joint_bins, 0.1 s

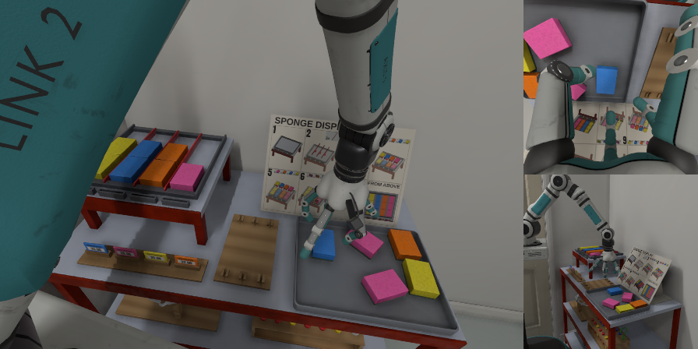R joints 26 33 109 2 37 -76, 521 -218 153, 2 1 -100, 66 75 2, 80, tips 0 -48 147, 112 -36 130, 28 39 147, -28 39 147, -108 -35 134. Torso joints 759. Base. Camera 99 -156 596, 76 20 -62, 29 -96 5

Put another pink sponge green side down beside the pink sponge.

135 133 124 125 127 133 129 128 128 128 128 128 128 128 128 128 128 128 128 128 128 128 128 128 128 128
